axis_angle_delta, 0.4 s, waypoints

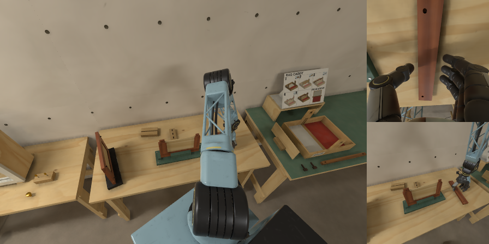R 440 -562 46, -1 0 -100, -53 -85 0, 67, tips 0 -47 176, 30 44 178, 0 44 178, -30 44 178. Camera 3 156 1178, 54 -39 -74, -59 -81 0

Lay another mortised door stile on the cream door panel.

position: 0.0 -0.2 -2.1; rotation: -0.92 0.34 -0.20 0.2; gripper: 6.8; thumb: 0.0 0.0 0.0; index: 0.0 0.0 0.0; middle: 0.0 0.0 0.0; ring: 0.0 0.0 0.0
